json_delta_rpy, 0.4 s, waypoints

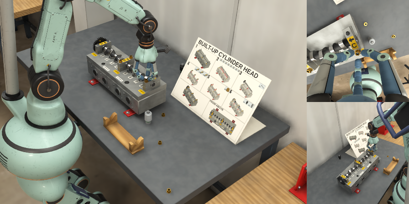R 366 -106 1020, 0 0 -100, -80 -60 0, 21, tips 0 -19 146, 16 9 146, -16 10 147. Base. Camera -476 -1208 1988, 49 61 -62, 79 -62 1

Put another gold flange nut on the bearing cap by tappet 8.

{"arm": {"position": {"x": -64.3, "y": -122.9, "z": -17.1}, "rotation": {"roll": 0.1, "pitch": 0.0, "yaw": 11.8}, "grip": 0.16, "thumb": {"thumb_x": 0.0, "thumb_y": -0.8, "thumb_z": 0.0}, "index": {"index_x": 1.1, "index_y": 0.5, "index_z": -0.2}, "middle": {"middle_x": -1.4, "middle_y": 0.3, "middle_z": 0.1}}, "base": {"forward": -0.1, "left": 0.0, "turn_left": 0.0}}
